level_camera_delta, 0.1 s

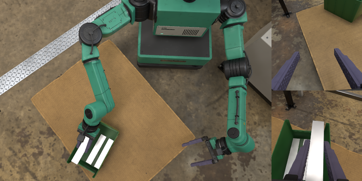R -238 861 -103, -36 65 -67, -88 0 47, 31. L 239 867 -133, -73 62 -30, -38 0 92, 80. Camera 1172, 0 98 18, 100 0 0

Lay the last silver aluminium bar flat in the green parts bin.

R500505500502500500469 L500500500
